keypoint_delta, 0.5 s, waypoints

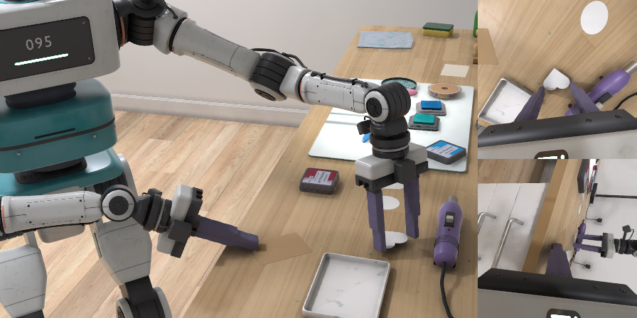R -13 728 1073, 92 40 3, 40 -92 2, 0. L 254 716 1050, 8 99 -13, 87 -1 50, 67. Camera 742, -2 46 89, 100 5 0

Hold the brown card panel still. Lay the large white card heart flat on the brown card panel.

R500503500498507499502499499 L421482499495499498503499503
